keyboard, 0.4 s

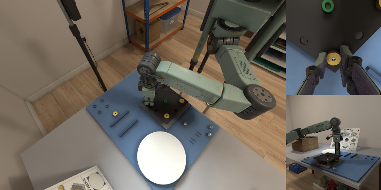R 8 581 327, 0 100 0, -12 0 -99, 22. Base. Camera 666, -4 85 52, 100 4 0

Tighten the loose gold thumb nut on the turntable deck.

> r1 w1 q12 z15
